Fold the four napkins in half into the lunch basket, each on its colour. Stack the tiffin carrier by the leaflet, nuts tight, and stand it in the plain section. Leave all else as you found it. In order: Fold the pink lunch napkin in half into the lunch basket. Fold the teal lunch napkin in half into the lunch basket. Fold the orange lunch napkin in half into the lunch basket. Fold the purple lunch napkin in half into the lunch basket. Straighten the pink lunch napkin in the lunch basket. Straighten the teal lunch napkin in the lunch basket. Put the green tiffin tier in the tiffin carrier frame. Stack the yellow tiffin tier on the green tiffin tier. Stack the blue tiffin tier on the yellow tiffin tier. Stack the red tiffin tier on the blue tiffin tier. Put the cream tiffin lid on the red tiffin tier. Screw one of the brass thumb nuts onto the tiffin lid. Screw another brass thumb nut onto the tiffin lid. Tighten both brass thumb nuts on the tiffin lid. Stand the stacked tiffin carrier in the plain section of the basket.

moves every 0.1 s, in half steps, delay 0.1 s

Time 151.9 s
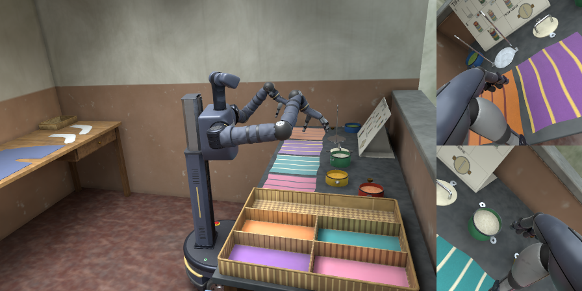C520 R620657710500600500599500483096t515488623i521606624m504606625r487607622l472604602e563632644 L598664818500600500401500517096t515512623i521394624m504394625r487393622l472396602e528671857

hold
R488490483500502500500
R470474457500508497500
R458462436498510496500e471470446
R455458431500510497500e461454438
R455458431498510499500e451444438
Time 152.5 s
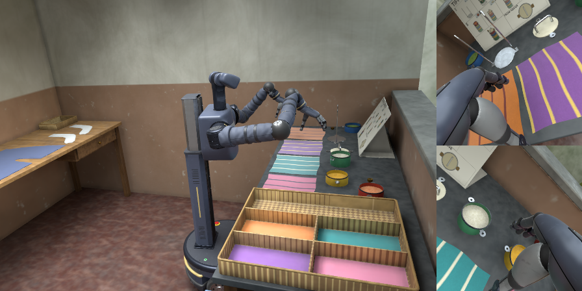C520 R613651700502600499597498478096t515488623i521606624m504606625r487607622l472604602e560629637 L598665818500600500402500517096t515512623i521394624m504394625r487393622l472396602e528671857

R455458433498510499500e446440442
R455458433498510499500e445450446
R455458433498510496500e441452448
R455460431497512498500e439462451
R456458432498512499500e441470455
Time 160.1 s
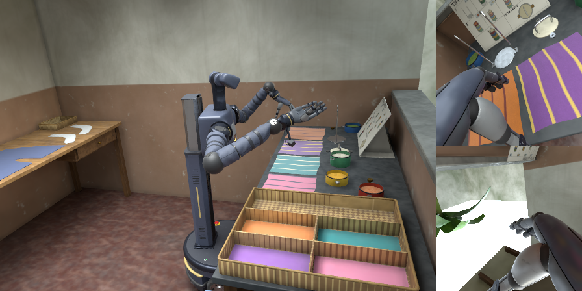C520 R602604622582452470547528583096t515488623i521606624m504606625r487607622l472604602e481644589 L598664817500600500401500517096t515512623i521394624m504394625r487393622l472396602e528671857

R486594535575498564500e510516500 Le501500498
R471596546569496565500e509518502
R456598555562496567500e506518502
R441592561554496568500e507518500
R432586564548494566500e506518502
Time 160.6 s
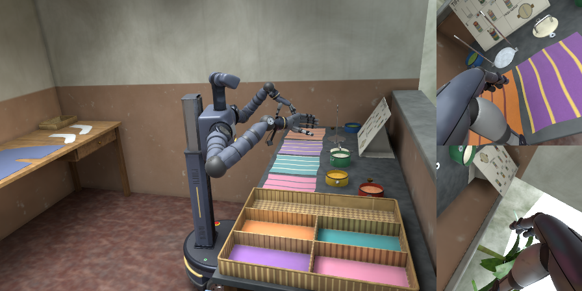C520 R595633633588531465538495592096t515488623i521606624m504606625r487607622l472604602e484648589 L598664817500600500401500517096t515512623i521394624m504394625r487393622l472396602e528671857

R421578561542494564500e503520502
R415570556535494564500e503518502
R410560550527494560500e503518502
R409550544522494557500e499518502
R410542540517494553500e499516502
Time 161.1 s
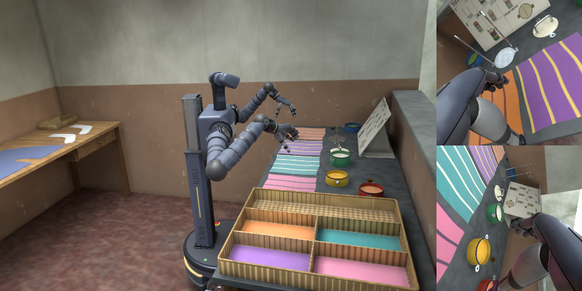C520 R572654650555582487539487591096t515488623i521606624m504606625r487607622l472604602e484653589 L598664818500600500401500517096t515512623i521394624m504394625r487393622l472396602e528671857

R413534532514494548500e499512502
R419526524510494543500e497512500
R427520517507496538500e496508502
R435514513505496534500
R442512511503494530500
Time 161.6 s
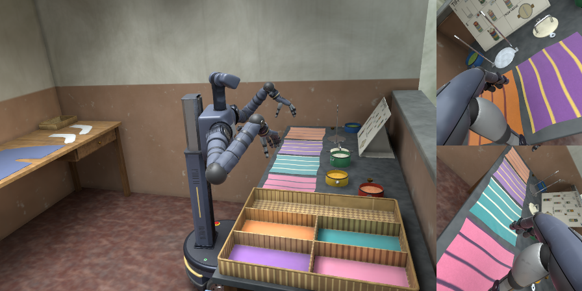C520 R548662658519598499539494592096t515488623i521606624m504606625r487607622l472604602e483657590 L598664818500600500401500517096t515512623i521394624m504394625r487393622l472396602e528671857

R451508508502494524500
R462506504501496518500
R473504502500498513500
R484502501500500507500
R493500500499500504500
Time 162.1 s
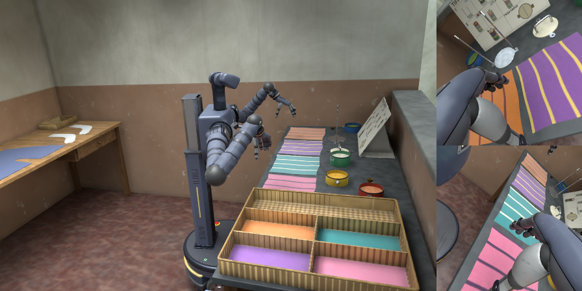C520 R537664659501600500536499593096t515488623i521606624m504606625r487607622l472604602e482659590 L598664817500600500402500517096t515512623i521394624m504394625r487393622l472396602e528671857

hold
R500500500
hold
Rt500501500i500499500m500499500r500499500 Lt500499500i500501500m500501500r500501500
R503502500t500509501i500491501m500491500r500491500l500493504 L500502477500506500500t500491501i500509501m500509500r500509500l500507504
R504506501t500511501i500487501m500488500r500488500l500491505 L500504440500516500500t500489501i500513501m500512500r500512500l500509505
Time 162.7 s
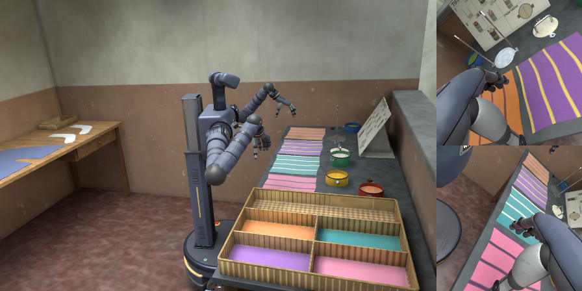C520 R536664659500600500536500593096t515489623i521604625m504606625r488606622l472604602e482658590 L598664817500600500402500518096t515511623i521396625m504394625r487394622l472396602e528671857

R506510499t500515501i500486501m500488500r500488500l501491504 L504504415500524500500t500485501i500514501m500512500r500512500l501509504
R506510499t500513500i500488500m500488500r500488500l501490504 L505504411500526500500t500487500i500512500m500512500r500512500l501510504
R507508500t500513500i500488500m500488500r500488500l500492503 L503504412498526499500t500488500i500511500m500512500r500512500l500508503e526454502
R507508500t500506500i500490500m500488500r500488500l500490502 L502504411498526499500t500494500i500510500m500512500r500512500l500510502e550490483
R507508500500498500500t500506500i500495500m500495500r500495500l500494500 L502506411498526499500t500494500i500505500m500505500r500505500l500506500e572524464
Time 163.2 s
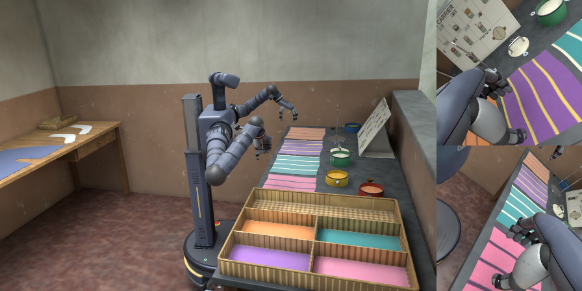C520 R538666659500600500536500593060t515509624i521583626m504586625r488586622l472589609e482658590 L598666795500600501408500538061t515491624i521416626m504415625r488414622l472411609e533660858

R507510500t500499500i500500499m500499500r500496500l500496500 L503508410498526499500t500496500i500503500m500504500r500504500
R507508500t500512499i500495499m500498499l500498500 L501510408499526502500t500501500m500501500l500502500
R506508502t500503500i500499500m500497500l500498500 L500508407500524500500t500490499i500507499m500504499l500502500
R504508501t500513499i500493500m500496500 L500508410498524499500t500499500i500501500m500501500
R504510501t500497500i500502500m500499500 L499506414498526499500t501487499i500505500m500504500
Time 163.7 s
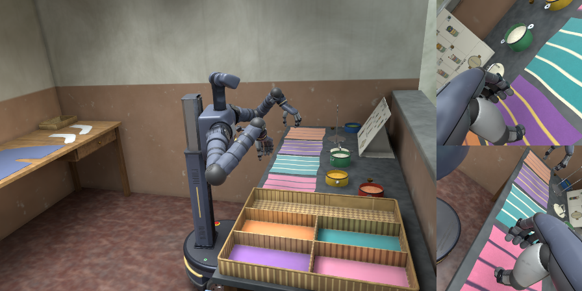C520 R540669660500600500536500593047t515517624i521578625m504580625r488580622l473582609e482658590 L599668771500600501419500559047t515484624i521424625m504421625r488420622l473418609e553668845

R507510500i500502500 L499504414500526500500t500503500i500497500m500499500
R507508500m500501500 L501502416500524500500i500497500m500499500
R506508499 L503504412498524499500
R506508499 L505504411498526499500
R507510500501498498500 L503504410499526502500
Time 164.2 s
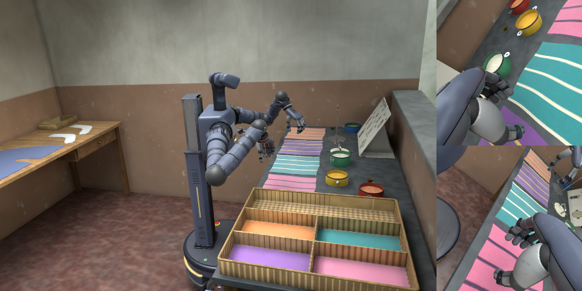C520 R541671660500600500536500593050t515515624i521579625m504579625r488580622l473582609e483659590 L599669747500600500435500576050t515485624i521421625m504421625r488420622l473418609e569671828

R507510500 L503506410499526502500
R507510500e497494500 L502506411498524499500
R507510500e497492500 L502506411498524499500
Re502498501 L499506434498518499500
L500504470
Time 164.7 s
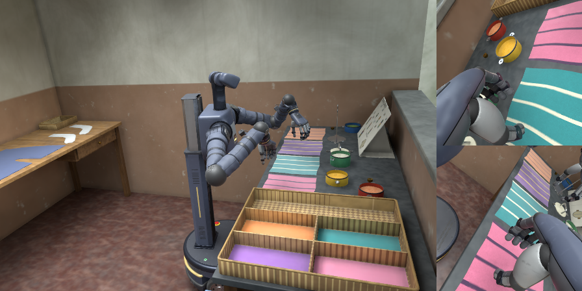C520 R543674660500600500535500594050t515515624i521579625m504579625r488580622l473582609e483659590 L600671723499600500455499589050t515486624i521421625m504420625r488420622l473418609e579672808

L501500496498502499500
hold
L499500502500500500500
R504508501 L497508478500506500500
R509516502 L491518443500516500500
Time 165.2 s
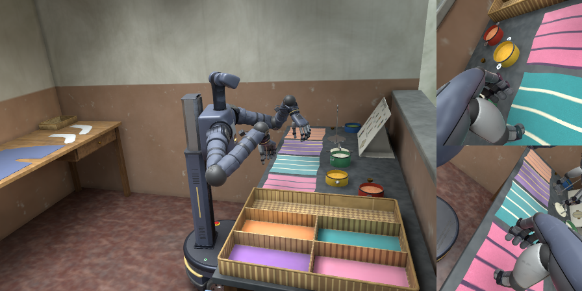C520 R543674660500600500535500594050t515515624i521579625m504579625r488580622l473582609e483659590 L600671721500600500457500590050t515486624i521421625m504420625r488420622l473418609e580672805

R513522500 L487526420500524500500
R513524500500498500500 L485526416500526500500
R514522501 L485526416500526500500
R515520504 L485524414498526499500
R515520504 L485524414498526499500
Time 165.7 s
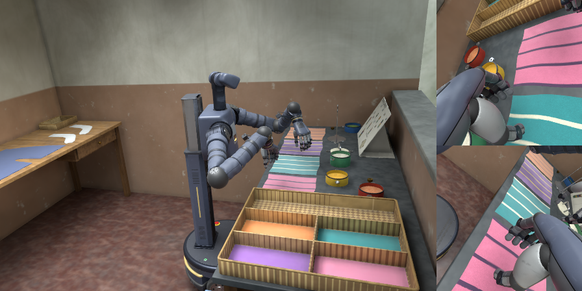C520 R547680660500600500534500594050t515515624i521579625m504579625r488580622l473582609e484662591 L596678700500600500478499598050t515486624i521421625m504420625r488420622l473418609e582674790

R513522502 L484524415500526500500
R512522501 L483526417500526500500
R512524501 L485528416498526499500
R513524502 L487528415498526499500
R512524504 L488526413498526499500e493480430
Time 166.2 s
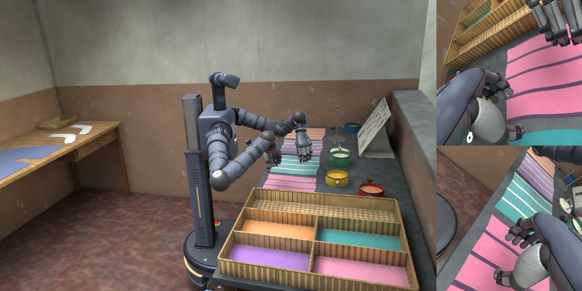C520 R550686660500600500534500594050t515515624i521579625m504579625r488580622l473582609e487666592 L592685677500600501503499600050t515486624i521421625m504420625r488420622l473418609e582674771

R512522504500498500500 L488524413497526500500e499458439
R512522504 L487526418497526500500e502444444
R513520502 L487526420500526500500e495442436
R513520502 L487524420500524500500e485444426
R509514502 L490516440498518499500e485460444
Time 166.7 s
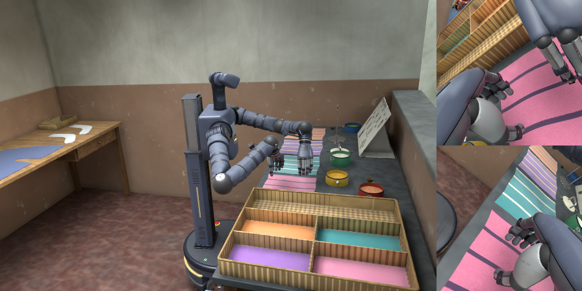C520 R554692661500600500533500594050t515515624i521579625m504579625r488580622l473582609e489671593 L589692654500600501528499596050t515486624i521421625m504420625r488420622l473418609e581663753

L495508474e492482477
R500500503 L500500497
hold
hold
hold
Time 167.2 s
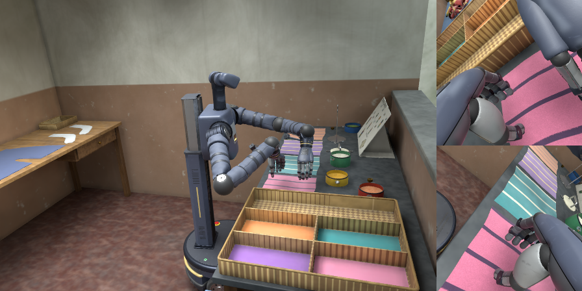C520 R554694662500600500533500594050t515515624i521579625m504579625r488580622l473582609e490672594 L588694649500600500533500594050t515486624i521421625m504420625r488420622l473418609e578657745

R500522500 L501522496e498504499
R502544501 L502544494e497506498
R503554502 L502554494e497506498
R503550502 L501550496e498504499
R500538503 L498536499e502502501
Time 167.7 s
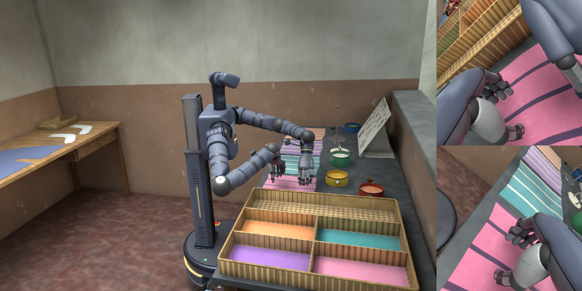C520 R555703662500600500533500594050t515515624i521579625m504579625r488580622l473582609e488674595 L588703647500600500533500594050t515486624i521421625m504420625r488420622l473418609e578658745

R502524501 L499522502e502500504
R502516501 L499514502e502498504
R502512501 L499514502e502498501
R499508502 Le502500501
hold
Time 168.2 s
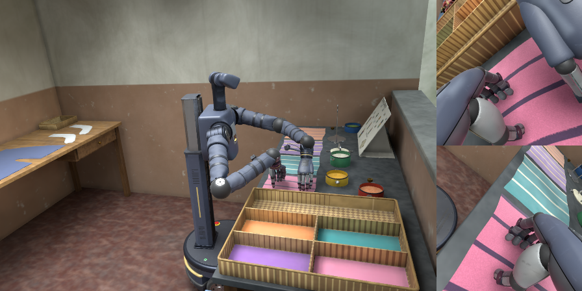C520 R555709662500600500533500594050t515515624i521579625m504579625r488580622l473582609e486677596 L588709647500600500533500594050t515486624i521421625m504421625r488420622l473418609e578658745

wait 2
R500504500 L500504500
R500508500t500500501 L500506500
Rm500500501
hold
L501506498
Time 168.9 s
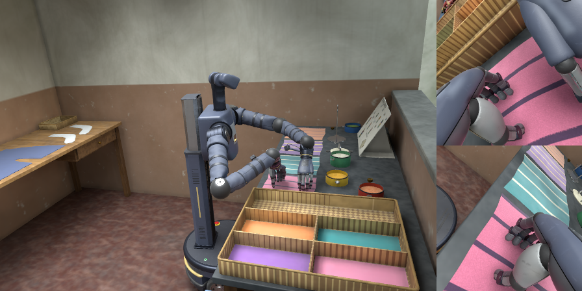C520 R555709662500600500533500594050t515514625i521579625m504579625r488580622l473582609e486678596 L588709647500600500533500594050t515486624i521421625m504421625r488420622l473418609e578658745

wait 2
R500506497t500504499i500496500m500496500r500496500l500496500 Lt500496500i500504500m500504500r500504500l500505500
Rt500505499i500495500m500495500r500495500l500495500 L502504501t500495500i500505500r500505500
Rt500505500r500495500l500495500 Lm500505500r500505500l500505500
Rt500501500i500500501m500499500r500496500l500497500 Lt500499500i500501500m500499500r500505500l500504500
Rt501516498i500493499m500495499r500496500l500497500 Lt501484497i500510498m500503499r500504500
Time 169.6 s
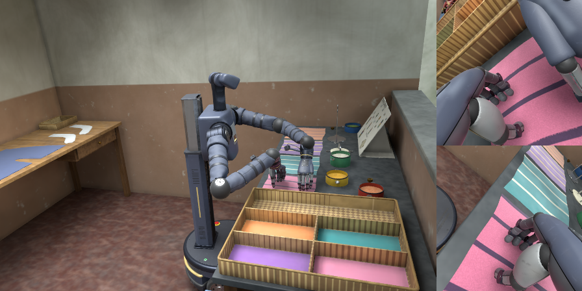C520 R555709662500600500533499594046t515516624i521575625m504579625r488576622l472577609e486678596 L588709647500600500533500594044t515482624i521422625m504425625r488424622l472423609e578658745

Rt503533491i500484497m500491498l500497500 Lt503468491i499519496m500508498r500503500l500503500
Rt505544483i499476493m501486496r500497500l500497500 Lt504459484i499525494m500512497r500502500
Rt504536484i499480494m501487497r500495500l500495500 Lt503470487i499520495m500512498r500505500l500505500
R500500500t502518492i500486496m500488498r500493500l500492500 Lt502484493i500513497m500511498r500507500l500507500
Rt501509498i500489497r500492500l500492500 Lt498522510i501492503m500495503r500504500l500504500
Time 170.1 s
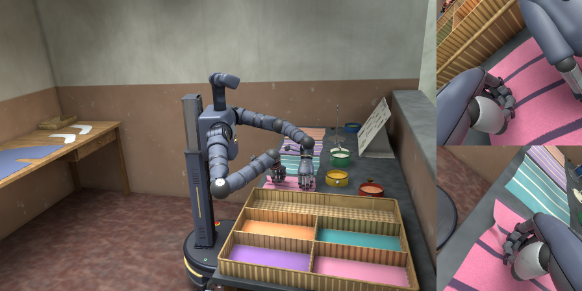C520 R555709662500600500533500594000t517550615i520559622m505565622r488570622l472572609e486678596 L588709647500600500533500594000t518448614i520440622m504435622r488430622l472428609e578659745

Rt500502501i500491498m500497501r500493500l500493500 Lt498526510i501492503m500494503r500499500l500499500
Rt498474509i500512503m500508504r500503500l500503500 Li501490503r500498500l500498500
Ri500511503 Li501491503
Rt498477507 Lt499506501i500492502m500498501
Ri500507501m500505501 Lt499505501i500492502m500499501
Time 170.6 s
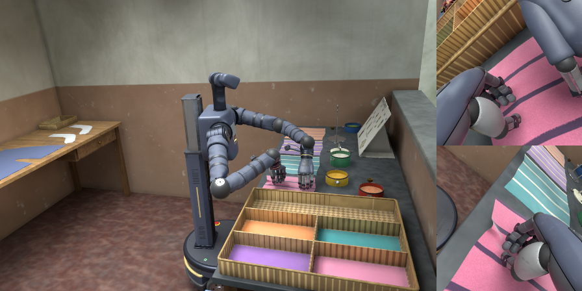C520 R555709662500600500533500594012t516536622i521562624m504564624r488566622l472568609e486678596 L588709648500600500533500595021t516470624i521435625m504433625r488432622l472430609e578658745

Rt499495501i500506501
Rt500501500i500501500m500501500r500493500l500494500 Lt500496500i500503500m500505500r500505500l500505500
Rt501516496i500491498m500495499 Lt500494500i500504500
Rt503531488i500483495m500491497 Li500504500m500506500r500505500l500505500
Rt505539480i499478492m500488496 Lt501483495i500509497m500504498r500506500l500506500
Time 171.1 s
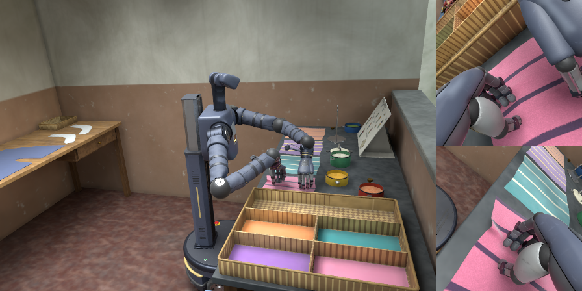C520 R555709662500600500533500594019t515532623i521565625m504567625r488563622l472565609e486677596 L588708647500600500533500594021t515471625i521436626m504436626r488436622l472434609e578658745

Rt504527485m500491497r500499500l500498500 Lt503468487i499518494m500508497r500506500l500506500
Rt503516491i499487495m500495499r500498500l500498500 Lt504469486i499519493m500508496r500505500
Rt500485507i501504502m500505503r500498500l500497500 Lt499512504i500495502m500498502r500497500l501497500
Rt500479508m500505504r500501500l501502500 Li501493503r500496500
Ri501504502 Li501492502
